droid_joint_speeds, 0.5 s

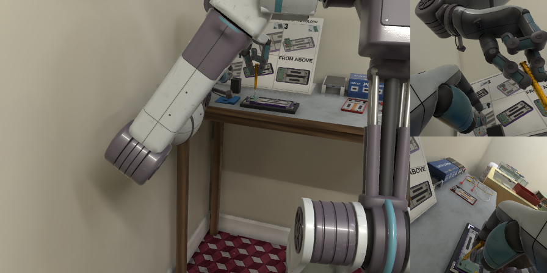R joints 117 -19 -110 60 -79 115 0, 630 249 935, 0 -9 -100, -21 -97 9, 0, tips 24 44 153, 27 67 155, 9 55 79. L joints 15 34 1 108 23 10 24, 706 349 907, 88 -31 -36, -41 -10 -91, 0, tips 22 -45 154, 25 -71 155, 9 -55 93. Torso joints 461. Base. Camera -817 214 1254, 92 13 -37, 15 -99 3

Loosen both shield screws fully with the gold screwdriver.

[0.01, 0.00, 0.01, 0.00, 0.01, 0.01, 0.01, 1.00, 0.000, 0.000, 0.000, 0.000, 0.000, 0.000, 0.000, 0.000, 0.000, 0.00, 0.00, 0.00, 0.00, 0.00, 0.00, 0.00, 1.00, 0.000, 0.000, 0.000, 0.000, 0.000, 0.000, 0.000, 0.000, 0.000, 0.000, 0.000, 0.000, 0.000]
